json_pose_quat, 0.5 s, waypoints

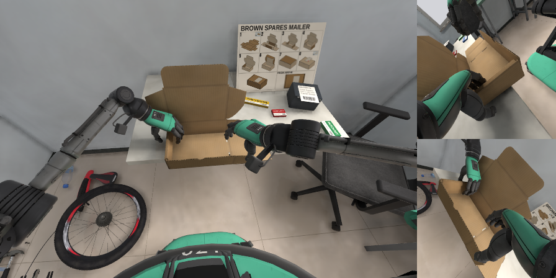R 392 -129 114, 14 5 -99, 85 51 15, 80, tips 15 -1 124, 21 94 125, 4 94 125, -12 95 121, -28 96 107. L 494 109 36, 0 0 -100, 8 100 0, 50, tips 15 -14 124, 21 -79 125, 4 -79 126, -12 -80 121, -28 -82 109. Base. Head -5 48. Camera 119 -7 535, 59 -6 -80, -9 -100 1
{"right": {"position": [0.392, -0.129, 0.114], "rotation": [0.050, 0.492, 0.867, 0.056], "gripper": 0.080, "thumb": [0.015, -0.001, 0.124], "index": [0.021, 0.094, 0.125], "middle": [0.004, 0.094, 0.125], "ring": [-0.012, 0.095, 0.121], "little": [-0.028, 0.096, 0.107]}, "left": {"position": [0.494, 0.109, 0.036], "rotation": [0.002, 0.041, 0.999, -0.001], "gripper": 0.050, "thumb": [0.015, -0.014, 0.124], "index": [0.021, -0.079, 0.125], "middle": [0.004, -0.079, 0.126], "ring": [-0.012, -0.080, 0.121], "little": [-0.028, -0.082, 0.109]}, "base": [0.000, 0.000, 0.000], "head": [-0.087, 0.836]}

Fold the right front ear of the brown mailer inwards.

{"right": {"position": [0.392, -0.144, 0.110], "rotation": [0.046, 0.468, 0.881, 0.058]}, "left": {"position": [0.494, 0.110, 0.035], "ring": [-0.012, -0.079, 0.122]}}
